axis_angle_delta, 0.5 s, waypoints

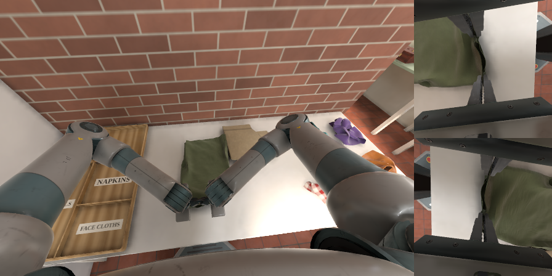R 335 -63 840, 17 1 -99, 99 0 17, 5. L 334 64 836, 17 0 -99, -99 0 -17, 5. Base. Head -7 51. Camera 132 -9 1567, 63 -7 -78, -11 -99 0

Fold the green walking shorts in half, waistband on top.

right position: 6.1 -0.1 6.0; rotation: -0.11 0.99 0.01 1.5; gripper: 0.3
left position: 6.1 0.0 6.4; rotation: -0.21 0.98 -0.05 1.5; gripper: 0.5
base: 0.0 0.0 0.0
